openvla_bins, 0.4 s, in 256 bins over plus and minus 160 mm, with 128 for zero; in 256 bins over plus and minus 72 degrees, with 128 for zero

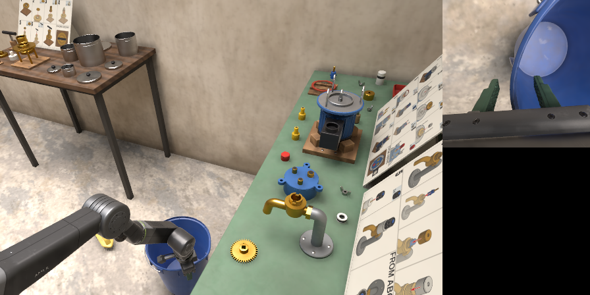R -139 496 1373, 1 70 71, -37 -66 65, 55. Base. Camera 1459, -6 -79 -61

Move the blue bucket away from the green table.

128 131 131 128 128 128 128 128 128 128
